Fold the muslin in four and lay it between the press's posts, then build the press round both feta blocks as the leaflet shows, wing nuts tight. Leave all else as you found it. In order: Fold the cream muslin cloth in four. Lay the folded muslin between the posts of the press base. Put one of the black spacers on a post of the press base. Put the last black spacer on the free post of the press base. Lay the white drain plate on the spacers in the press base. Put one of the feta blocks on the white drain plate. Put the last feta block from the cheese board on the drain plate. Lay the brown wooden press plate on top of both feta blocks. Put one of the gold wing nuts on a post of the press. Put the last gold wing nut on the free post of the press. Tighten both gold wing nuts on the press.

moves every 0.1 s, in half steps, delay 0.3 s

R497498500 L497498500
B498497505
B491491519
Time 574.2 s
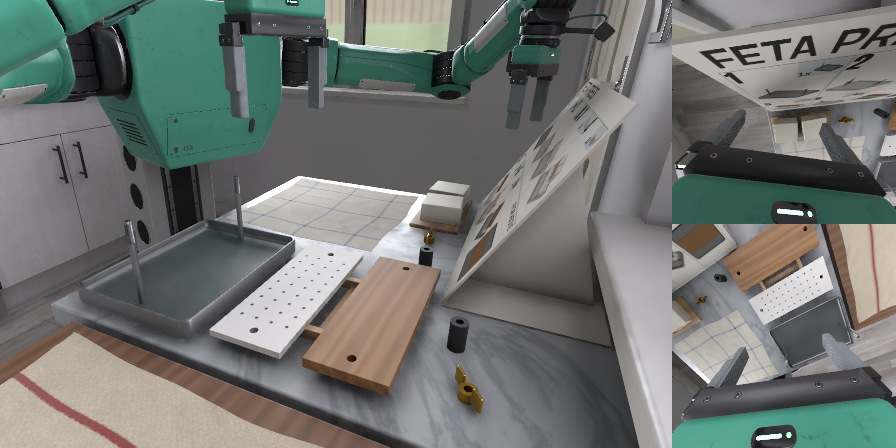C524 R488520377500600500434500425110e420504328 L590533441500600500434500425110e574516524

B484482536
B478475550
B474471558
B473470560
B475472556
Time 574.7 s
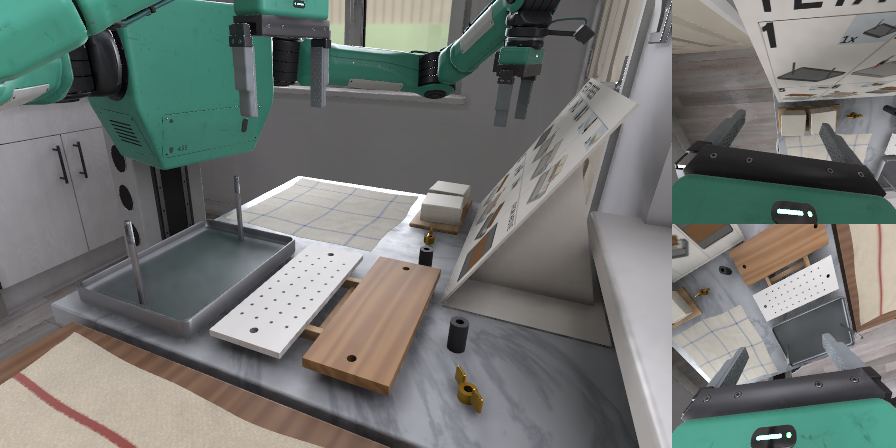C524 R489519384500600500442500419110e426504328 L584533457500600500442500419110e559516538

B480477546
B487485531
B494493514
hold
hold
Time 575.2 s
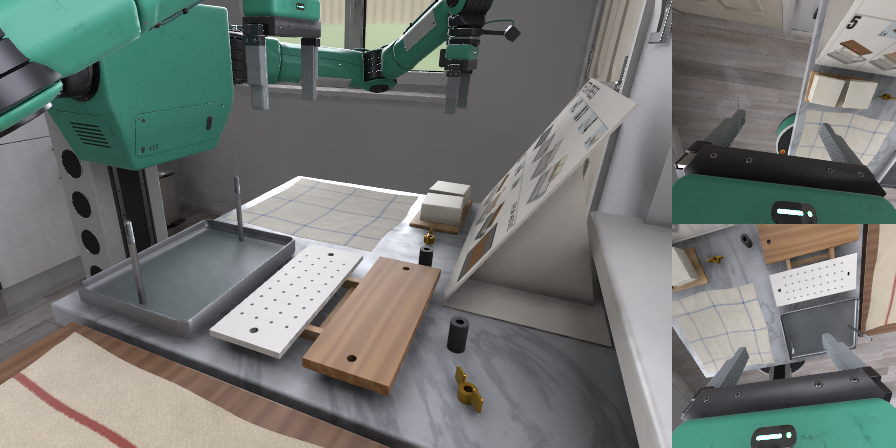C524 R488519395500600500458500409110e437504329 L568532485500600500458500409110e529516560

hold
hold
hold
hold
hold
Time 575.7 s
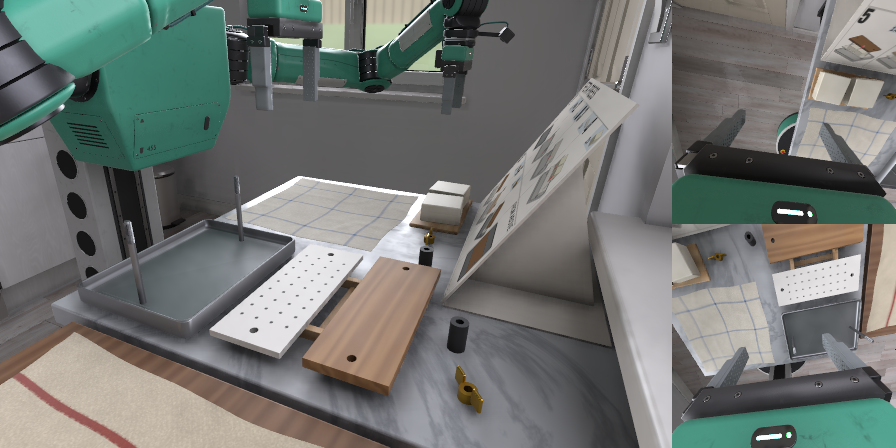C524 R488520395500600500458500409110e437504329 L568533485500600500458500409110e528516560

hold
hold
R494516526500500500460e503486503 L479510482500500500460e501490498
R489536553500500500460e508466506 L460524461500500500460e503476500
R487550578500500500460e516448516 L446534447500500500460e502472494
R484560594501500498468e528442526 L436542436500500500461e510470485
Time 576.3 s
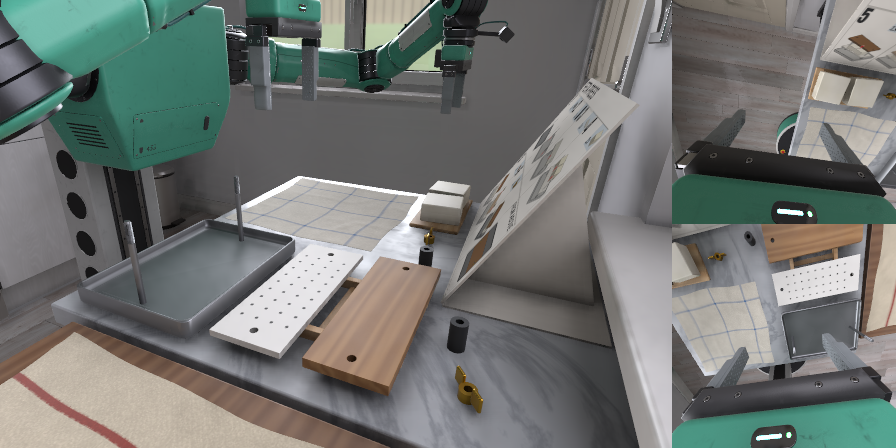C524 R488520396500600500458500409110e438503329 L567533485500600500458500409110e528515560

R484566599e546470539 L430548431e510482472
R483568601e563506550 L427550428e513504459
R485568602e570524559 L428550427e514520449
R488568605 L430550425e514526443
R485568605 L428548427
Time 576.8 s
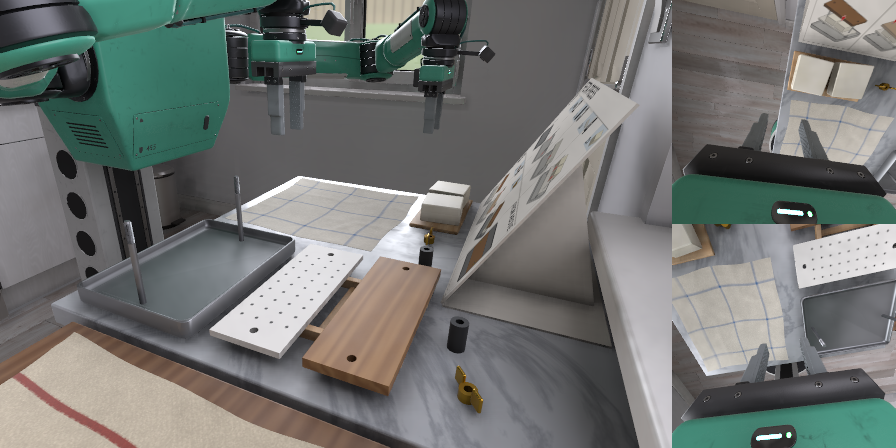C524 R484536419500600500458500409047e448494338 L551545468500600501458501409046e530510555

R481568604 L427548428498502499500
R483570601501502498500 L430548428
R486570595 L436550433
R490564568 L458550454
R496556536 L478546476
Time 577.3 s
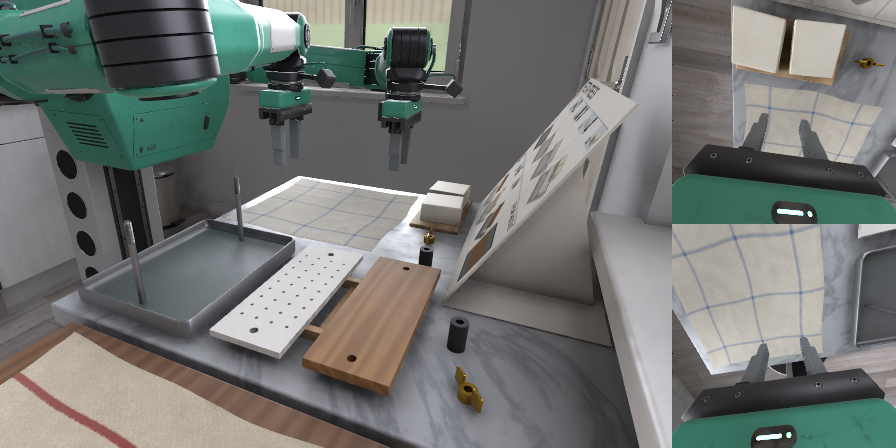C524 R480556448500600500458500409047e467502359 L532559448500600500458500409046e533517537

R498532514 L489526491
R497508503 L496508499
hold
hold
L498498499
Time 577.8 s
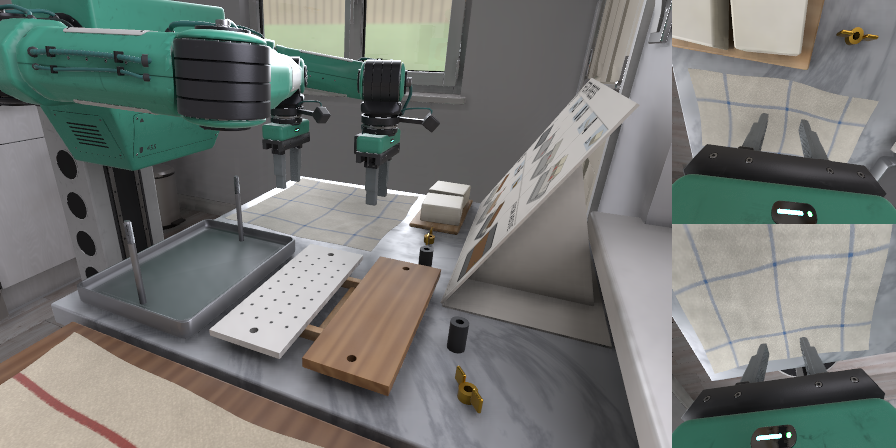C524 R479570461500600500457500410047e472509369 L524570439500600500457500409046e533523531

hold
hold
L497496497
hold
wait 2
R497518497 L497518500e500502503
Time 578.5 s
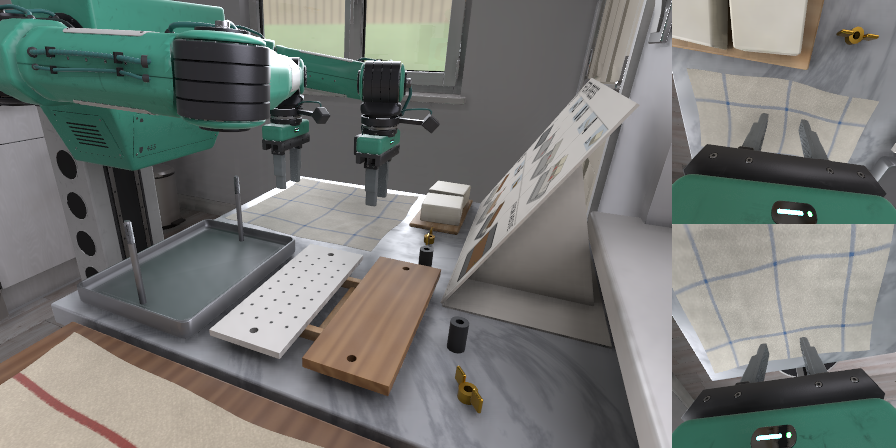C524 R479570461500600500457500410047e472510369 L524570439500600500457500410046e533523531

R497538497 L497538500
R498542499 L499540502
R498534499500500500488 L499532502500502500489
R497520497500502500500 L499518502
R496506499500502500477 L497506500500502500478
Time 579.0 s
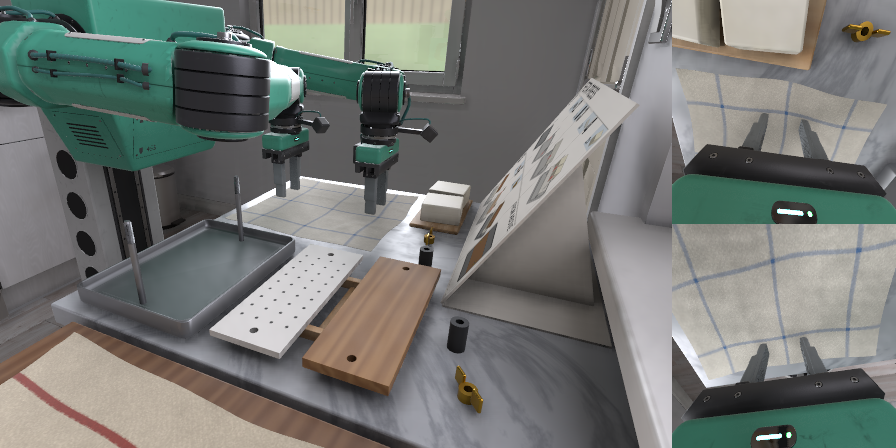C524 R479576460500600500457500410047e472513368 L524577439500600500457500410046e533525531

R498506499
R500506500502500501490 L500506500502498501490
L500506500500498500490
R498506499500500500493 L497506500500500500493
R498506499500500500493 L497506500500500500493
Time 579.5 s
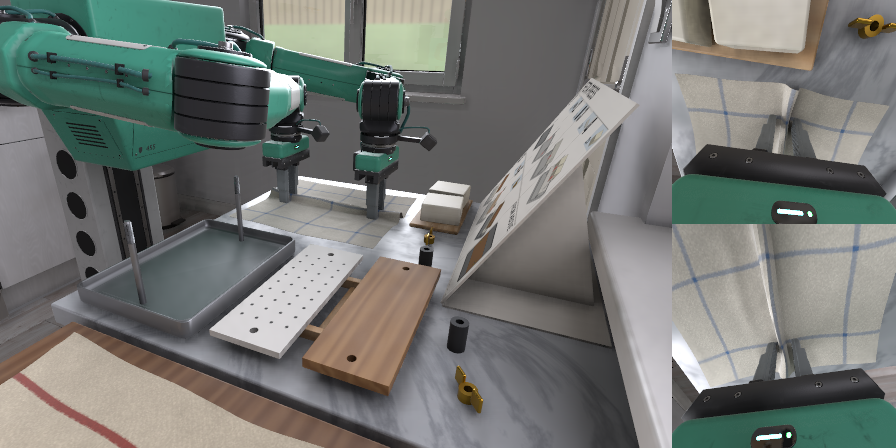C524 R479578460500600500457500410013e472515368 L524578439500600500457500410014e533526531

hold
hold
R500480503 L499480502
R500454506 L500452506
R504432511500498500495 L503430513500500500495
R506420515 L503420521
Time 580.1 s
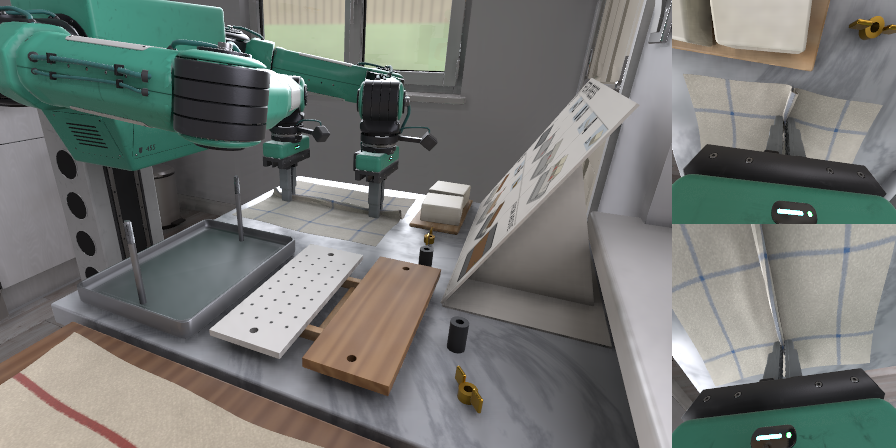C524 R479577460500600500457500410003e472514368 L524577439500600500457500410003e533526531

R510416522 L509416526500498500500
R512416529 L515418531e502456525
R513418534500498500500 L516420537
R512422539 L516422540500498500500
R509434533 L513432534e498448530
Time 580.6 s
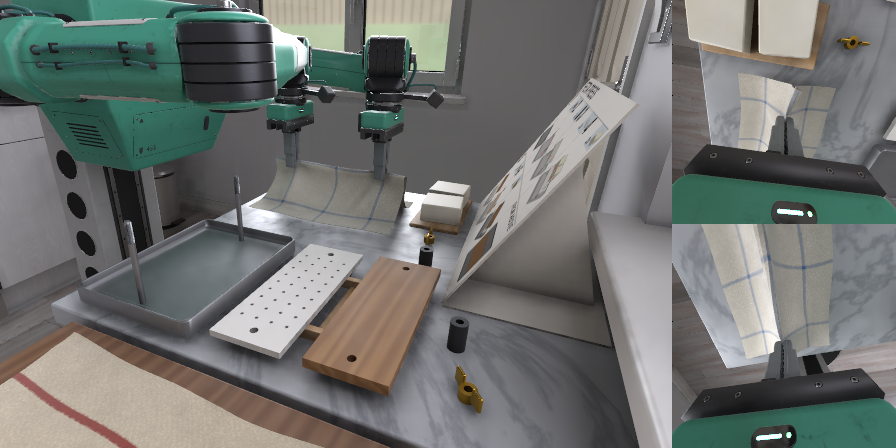C524 R482556466499600500457500410002e474502373 L527556445500600500458500409002e534515537

R508448525498498499500e505482512 L509446526e497444526
R504472511e503486513 L504470514
R500492503500500500500e499488502
Re498494499 L498496499
hold
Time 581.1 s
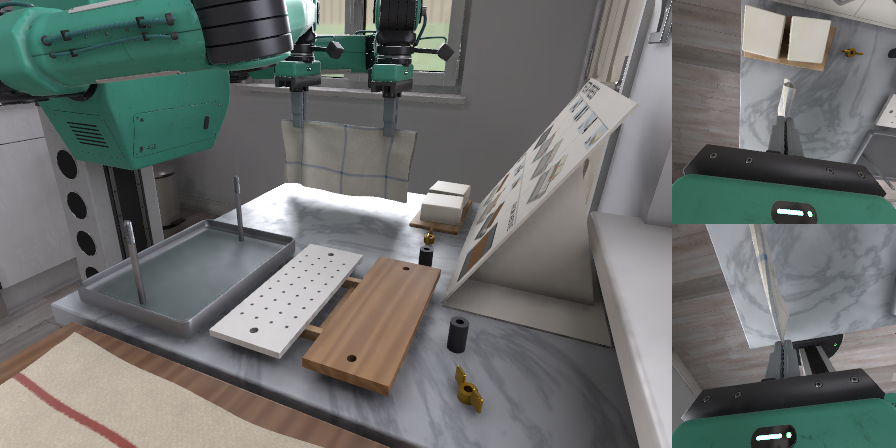C524 R485540473500600500459500409002e477493382 L531540454500600500458499409002e533504544

hold
hold
hold
L496500499
hold
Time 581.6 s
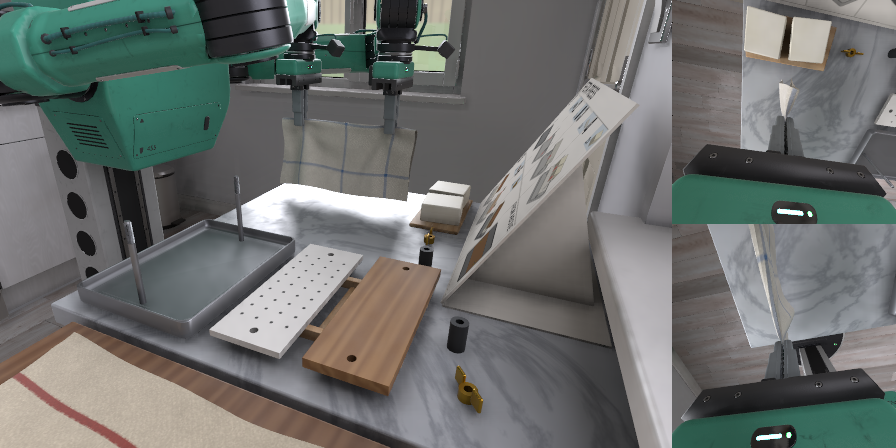C524 R485540473500600500459500409002e476492382 L531540454500600500458500409002e533504544

hold
hold
hold
R490506481504500498500 L488506480504498498500
R482516462509500495500 L478518461509498495500
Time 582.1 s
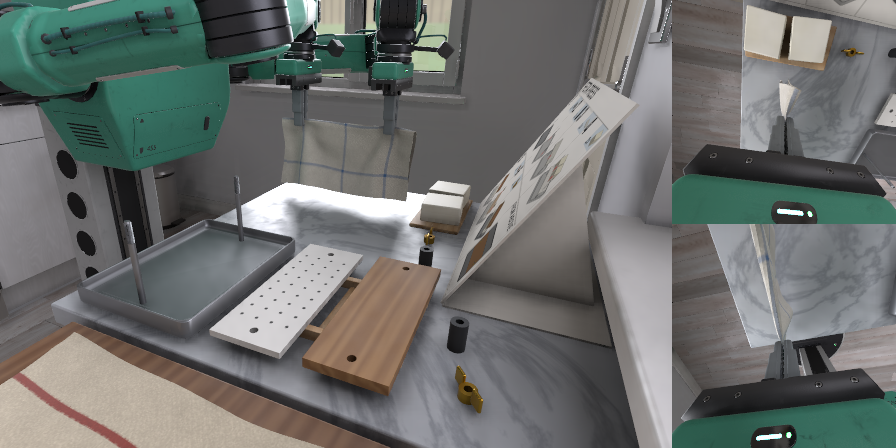C524 R485540473500600500459500409002e476492382 L530540454500600500458500409002e533504544

R478530448514500493500 L473532448515500492500e507476430
R475542445516500493500 L471540447518500491500e505474423
R473550448519500493500 L473544448518500491500e501490412
R474554450521500491500 L473550446521500491500e498492407
R474554450522500490500 L474552447521500491500e491484401
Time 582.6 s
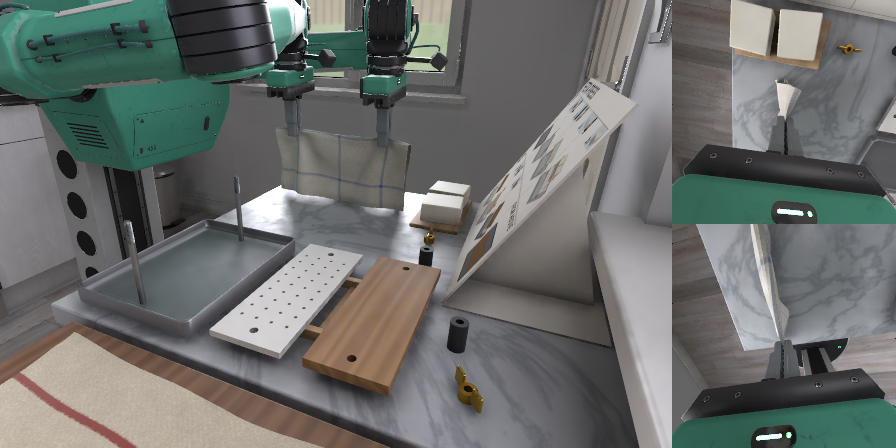C524 R481547463504599510459511409002e471499366 L526547443505599510459511409002e534500530

R472550450522500490500 L473550448519500490500e486486402
R470552451521500491500 L473552448519502490500e478486398
R473550454521500491500 L476552448520502488500e473492396
R473550451519500490500 L476550451520500488500e468510398
R476550451519500490500 L475550455519500490500e465514405
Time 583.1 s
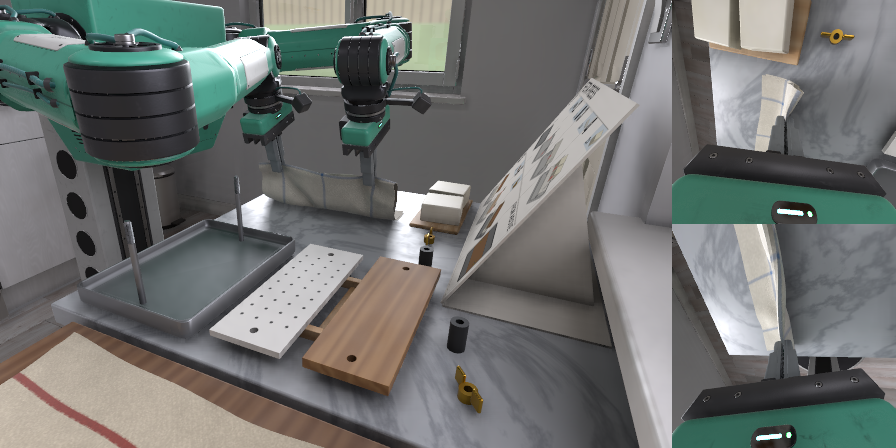C524 R474562449513595530461533414002e453517342 L519562429513595529461532414002e531496502

R482542459516502493500 L478542464516502493500e463500417
R486530470512502495526 L485530472511502496526e469500437
R490516487 L493514486504500498500e485508469
R498506499501498498500 L498504499501498498500
hold
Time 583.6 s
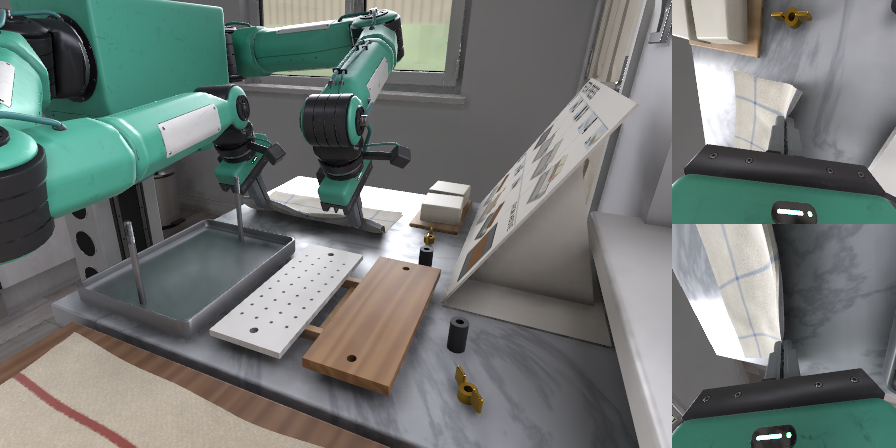C524 R468574437520587545464549421004e427530326 L513574417520587545463549421002e522497478

hold
hold
hold
hold
hold
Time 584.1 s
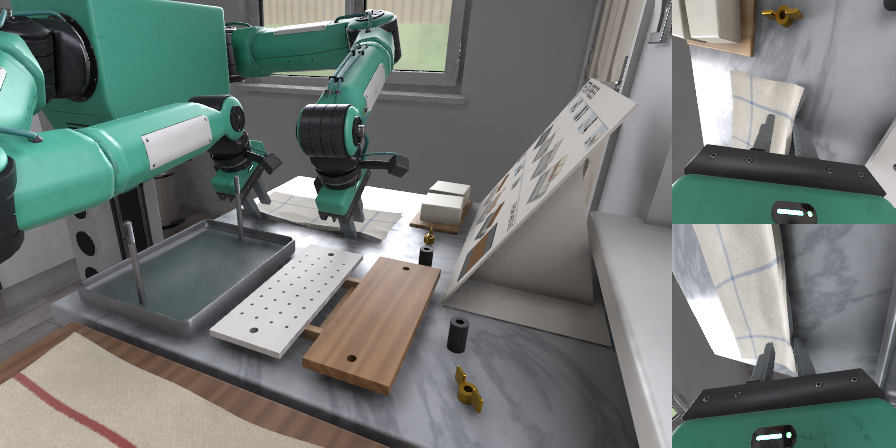C524 R468575437520586546465550421028e425530325 L513575416520586546464550421028e522498477

hold
L500498503
R499498504 L500498506
L500498506
R499498504
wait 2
R495478491 L496472489
R491456479499504502500 L493448481496504502500e488456490
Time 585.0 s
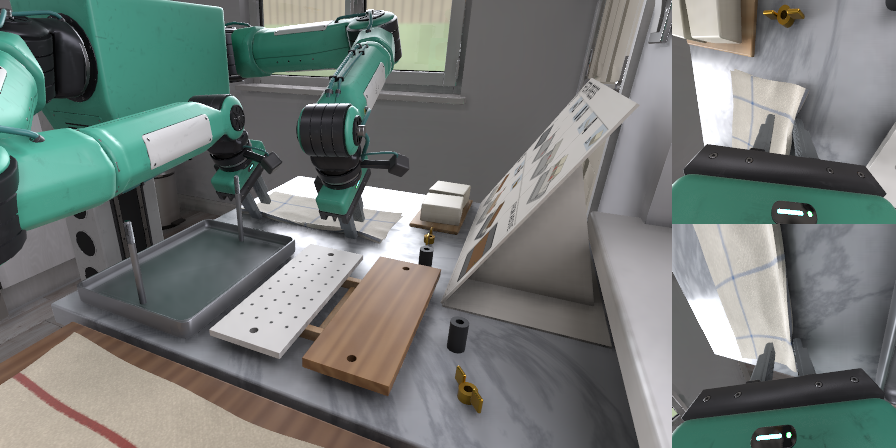C524 R468575437520586546464550421028e426530325 L514575417520586546464550421028e522498478

R495448475492522509500 L495440506487520512500e507436532
R504452480483540517500 L504448542478538523500e536452591
R519468493478552523500 L516472574471550531500e554484637
R527486502475560526500 L522496592469554534500e559526670
R529494503478562526500 L521502599469556534500e547548683
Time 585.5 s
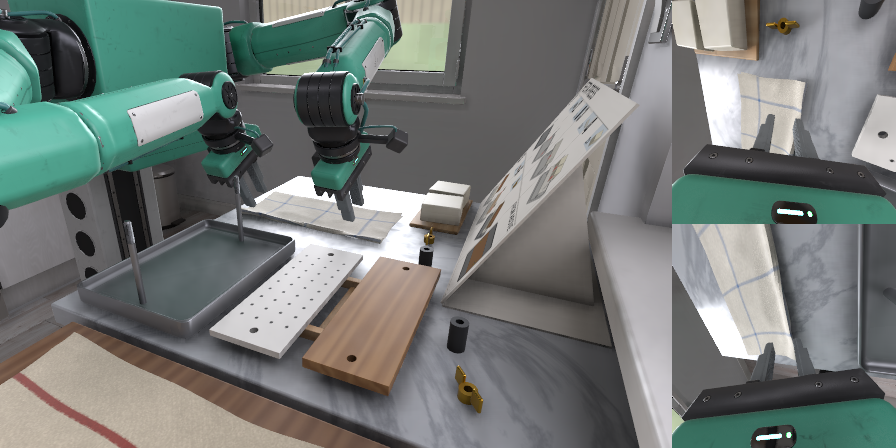C524 R468565431521590537449543425028e428522324 L513564418519592535448539424028e524487486

R530496499482564524500 L519498599470556532500e526544681
R529500493489566522500 L506498589471560528500e505536661
R532504487499566520500 L494502576472564521500
R535504477510566513500 L478504557474568509500
R537506471519566508518 L464508543475572502518
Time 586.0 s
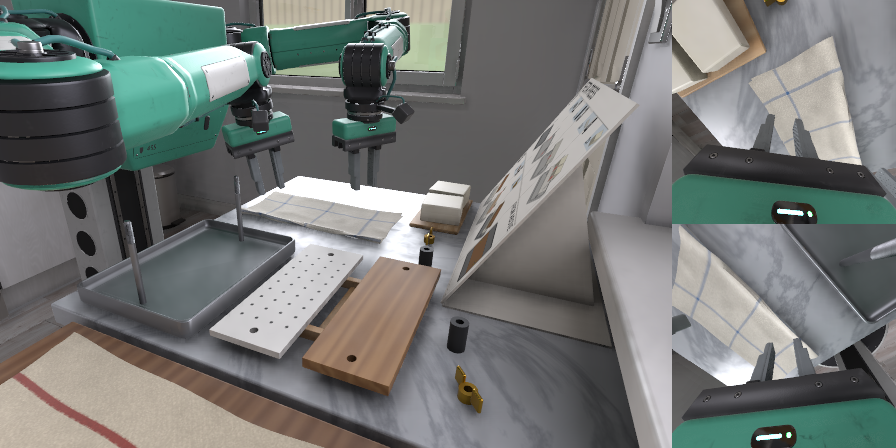C524 R476563431512599510407514465028e447515336 L518563444498600500409499459028e534495534

R539512475522566505500 L454512530477572496500
R542516488520564504500 L449516520478568495500e490526543
R538520508513546506500 L452520499485552493500e499514507
R530524520508528506500 L459520481492534491500
R518516515503514505500 L476512482497516495500
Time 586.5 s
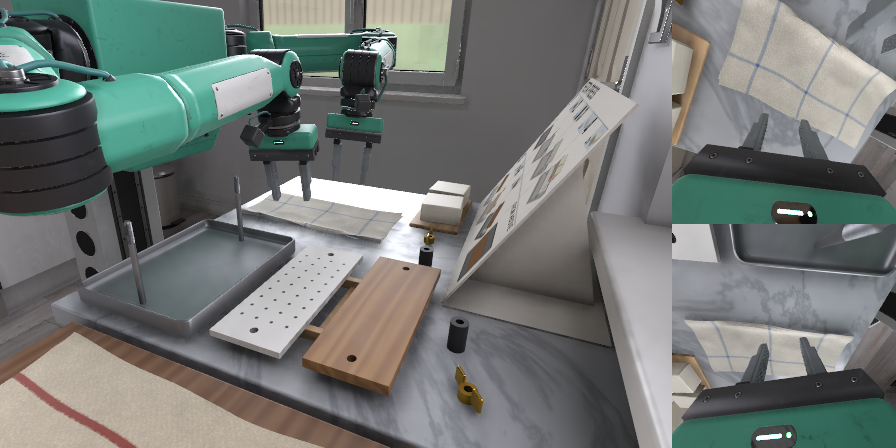C524 R487566426510598519404505529046e441521332 L508566455489598481404495526046e530504557

hold
hold
R496498502
hold
hold
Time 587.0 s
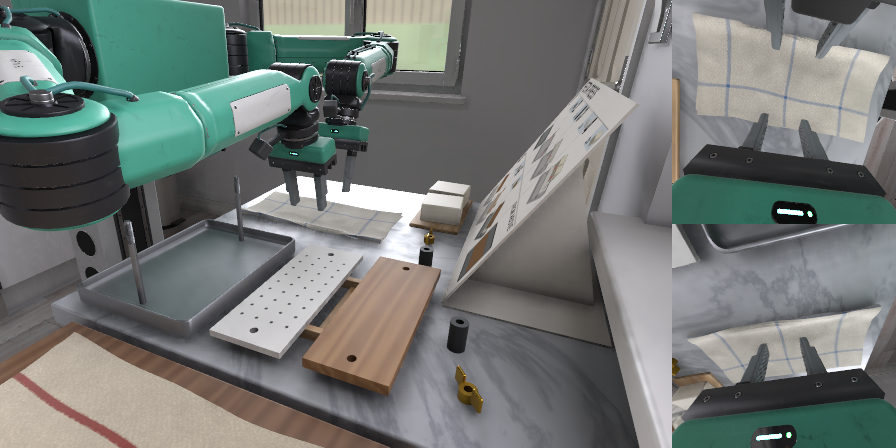C524 R492569429509597521409499542046e444524335 L503569452490597478409500541046e531505553

R498498499 L498500499
R497498497 L498500496
hold
hold
hold
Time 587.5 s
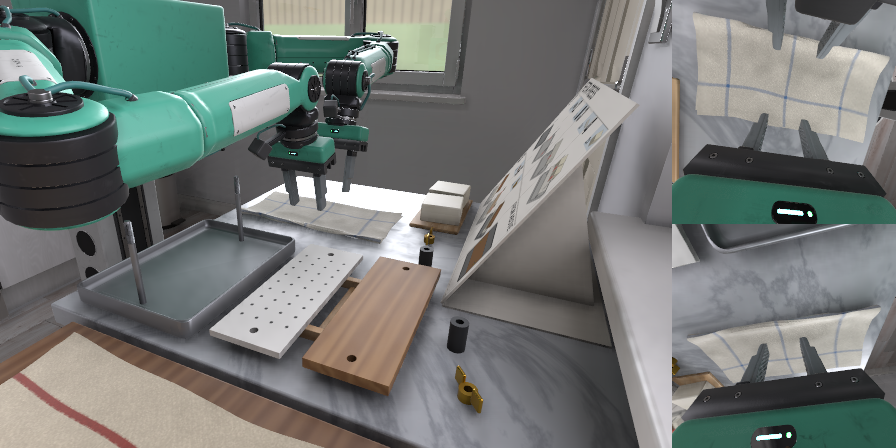C524 R492569428509597521409500541046e444524335 L503569452490597478409500541046e531506553

R494518495 L495518496500502500500
R491536489501502498500 L492536494500504500500
R492538494 L494540495
R496530499498502499489 L497532497501500498489
R497518500 L499518502
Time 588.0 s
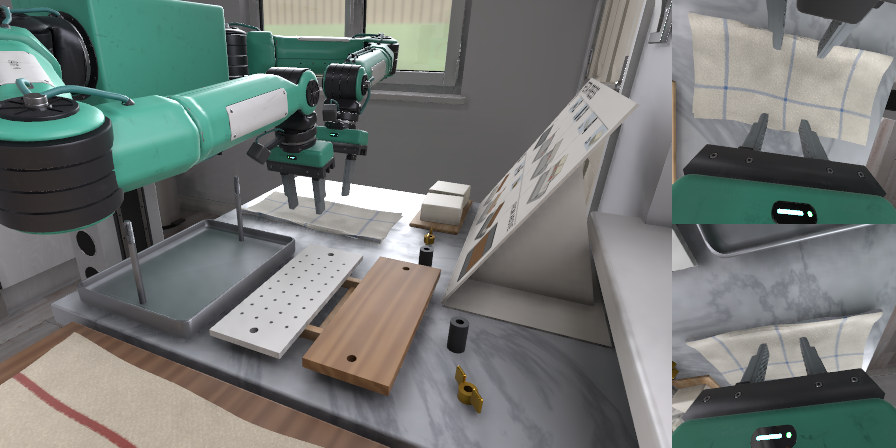C524 R491573427510597521409500542046e442526334 L502574451490597479409500542046e531508551

R498506499500502500490 L499506502498502499488
R500502497500500500490 L500506500
R498504499500498500490 L500504500500498500490
R500504500500500500490 L500504500502498501490
R500504500500502500490 L500504500500502500493
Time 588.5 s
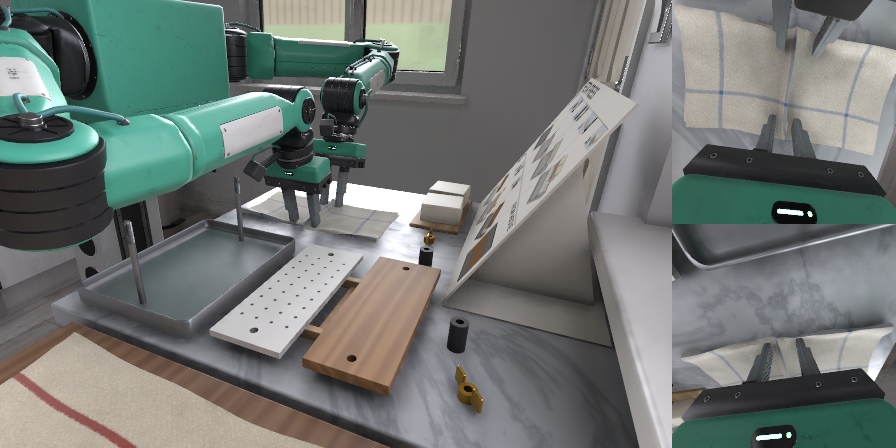C524 R490577427510597521410500543025e441529334 L502577450490597478410501543023e531510551

R500504500500500500492 L500504500500500500493
R500504500500498500492
hold
R497504500500500500495
hold
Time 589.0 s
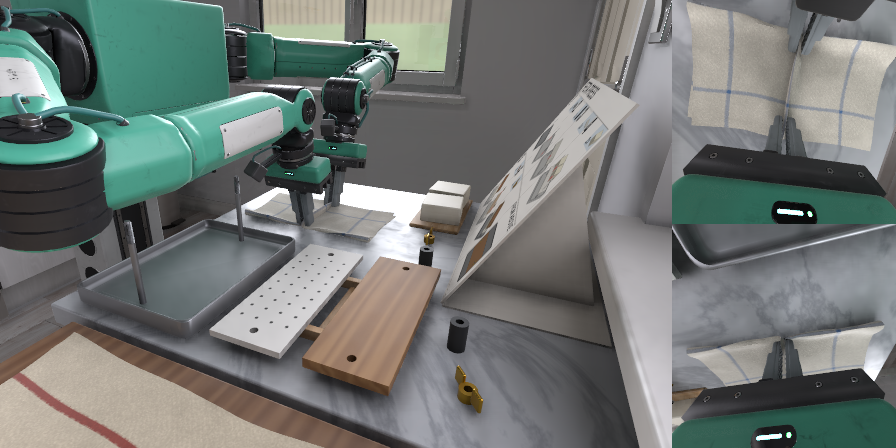C524 R491577427510597521409500542006e441529334 L502577450490597479410500543007e531510551

hold
R500478500500500503500 L500478500502500501500
R500448500500500506500 L500450500503500503500
R497424500502500507500e508480499 L497426500502500504490e500460500
R494412500503500505500e511450496 L492414504502500507500e500454503
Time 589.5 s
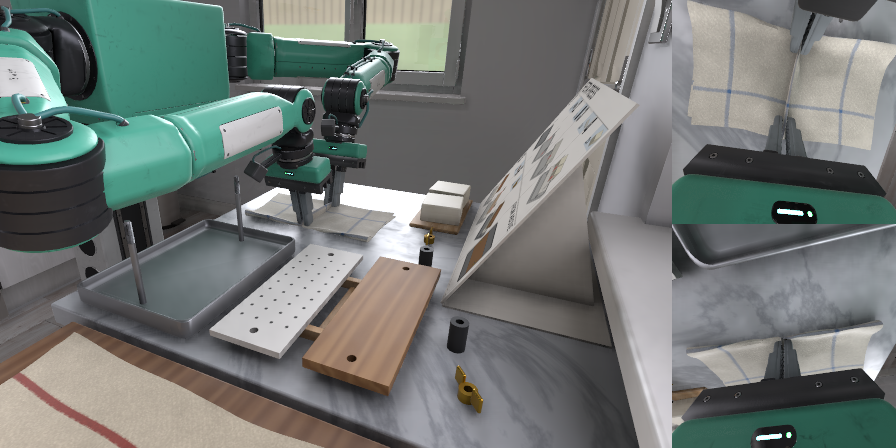C524 R491576427510597522409500542003e441528334 L502576450489597479410499543006e532510551

R490410502503500505500 L491408505504500508500e498456506
R487408503504500508500 L489406507504498508500
R483406504504498511500 L486406507505498509500
R482406503504498511500 L483410504507500511500
R480416502505500509500 L482418503505500509500
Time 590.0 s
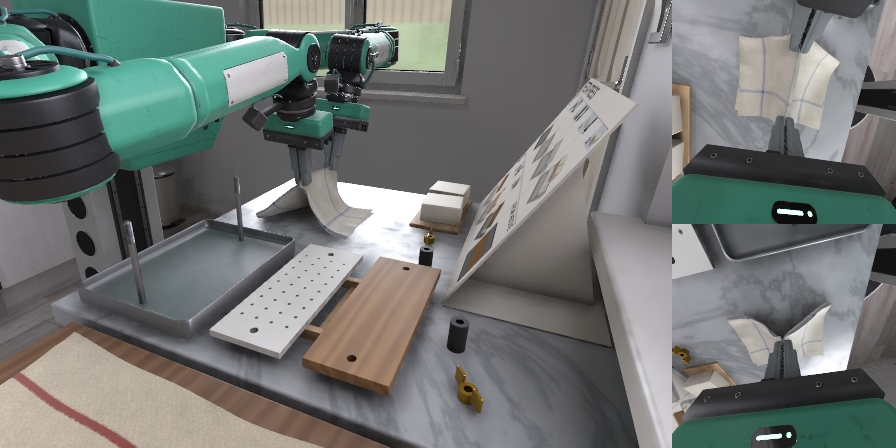C524 R489553427504597524410493542003e444515334 L501553451484597481409493542002e531498552

R480434502504500508500 L482434503505500507500e496466492
R487464503 L487462503
R494488500
hold
hold
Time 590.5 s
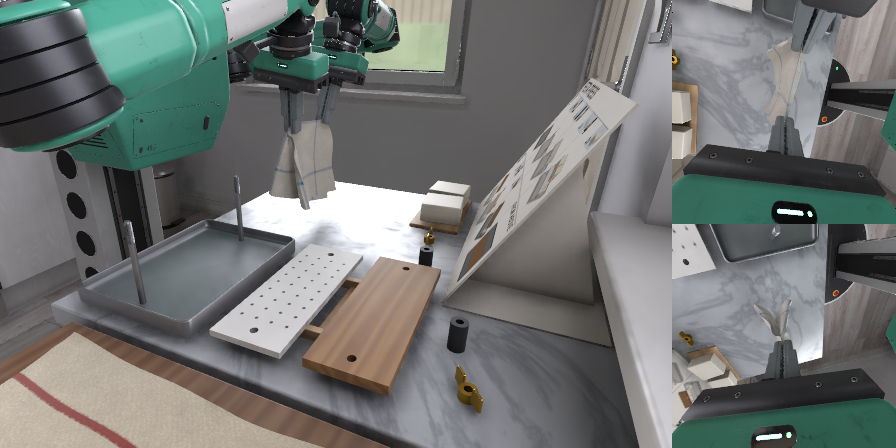C524 R485533428497596527410485541003e445506334 L497534452477596485410485541002e530489550

L499500502
hold
R496500499 L496500502
R476498491502498504500 L475498495502498504500
R452496483504498508500 L449496486504498508500
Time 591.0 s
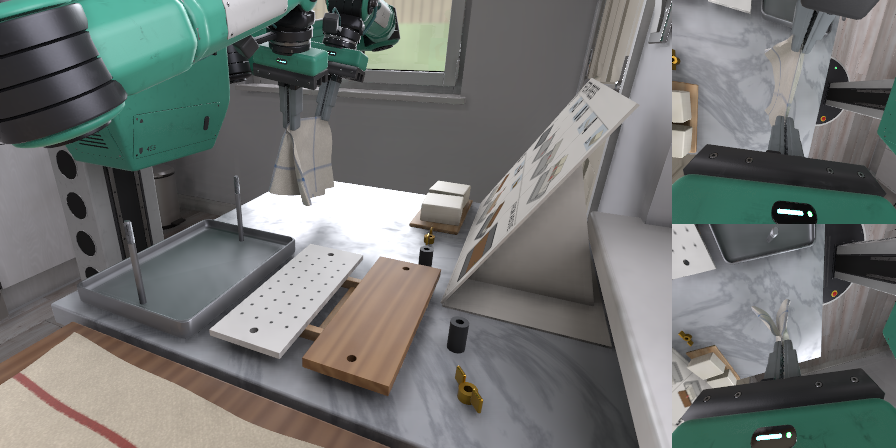C524 R485533428496596528410485541003e445506334 L497534452477596485410485541002e530489550

R427496475504500511500 L424496478505500509500
R411496472505500512500 L407494474507500511500
R408498467505500512500 L405494470507500514500e506486427
R410498461505500512500 L410494464505500512500
R415498455505500512500 L417494456505500512500
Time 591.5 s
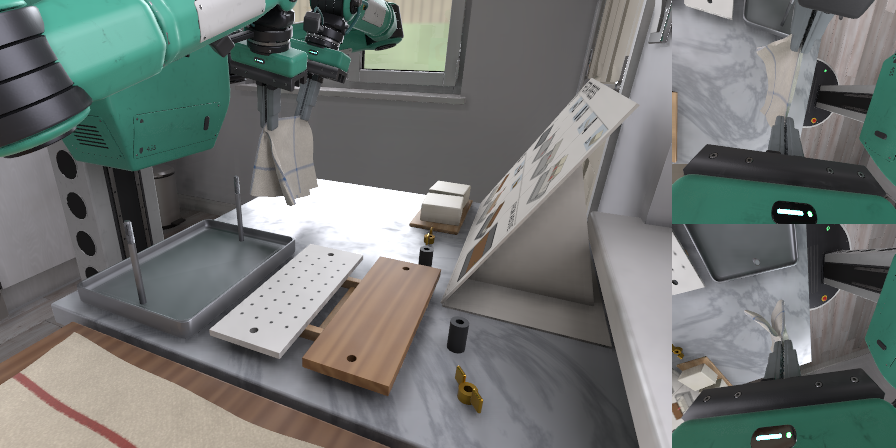C524 R471533423489595531411477540003e436508328 L482533447470595488411477540002e532487540

R422498447505498512500 L420496449504500511500
R427500438504498511500e397504463 L427498441504500508500e493492405
R432500432502500510500 L429500435504500508500e487490403
R437500429501500508500 L433502431502500507500
R441502427500500506500 L440504429503500505500
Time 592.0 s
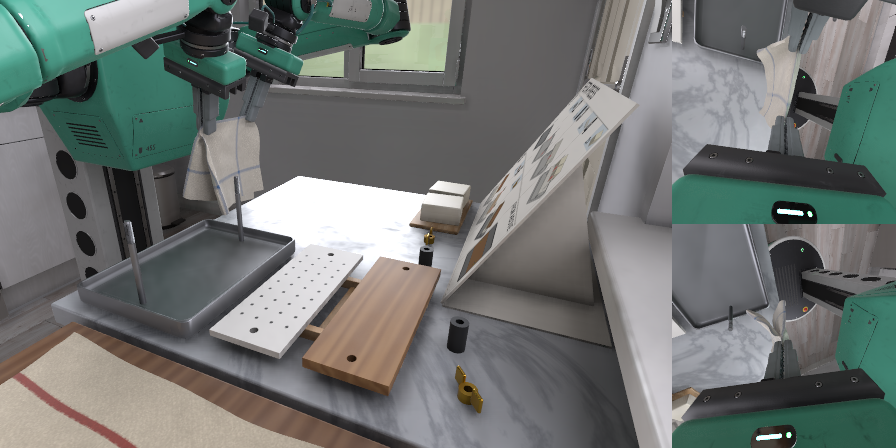C524 R449532410480591535414466538003e412510316 L460532434460592492414466538002e532484516

R442502425500500506500 L443506428502500507500
R440500426502498507500 L443506428500500506500e471506413
R442504425502498507500 L444506430502500504500e466504414
R447510427499500507500 L449510431502500504500e464512418
R465526445 L469528450e477522444
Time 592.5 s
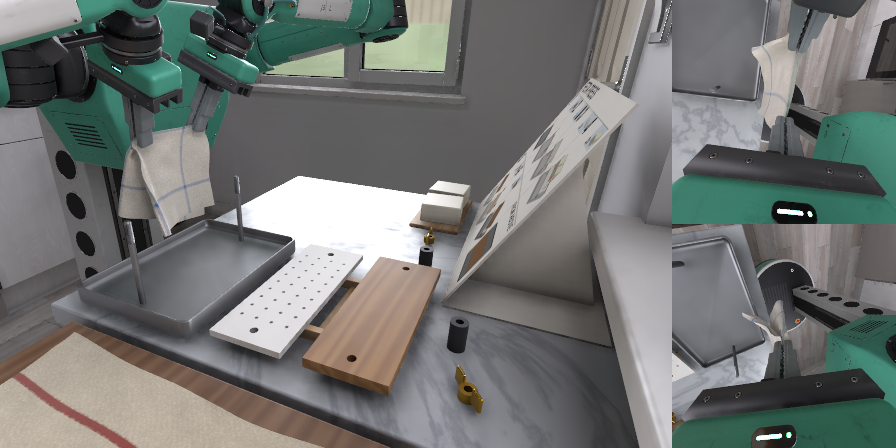C524 R433533389475589538416460537003e378511312 L444533413455589495416460537002e525484490

R491544467 L495546472500500503500e490530471
R525552477497498503500 L525552479
R550550474499500504500 L549552479503500503500
R560548472500500503500 L561550478503500503500
R559546474500500503500 L561550478503500503500
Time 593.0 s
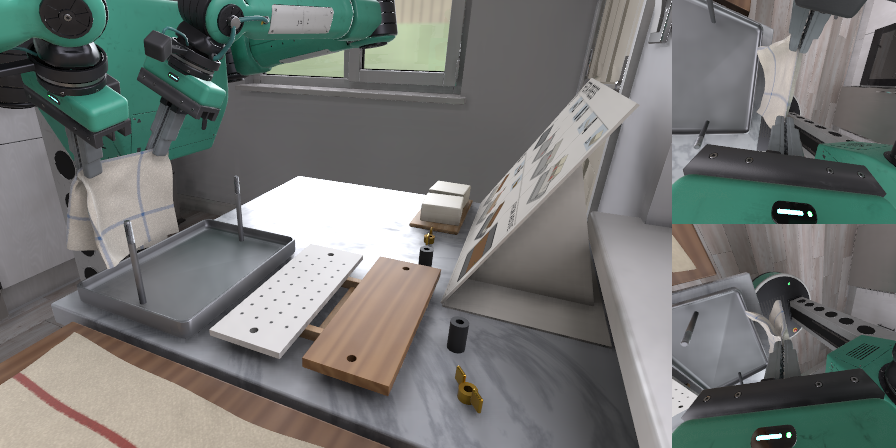C524 R427542376472588539417457537003e361511314 L438541400452588495418457537002e520490477

R560546475500500503500 L559546479502500501500e504534501
R562550476500500503500 L562548479502500501500
R563548475497500503500e559522498 L563548477502500501500
R562546473497498503500 L563548475503500503500
R562546473500498503500 L562548476503500503500
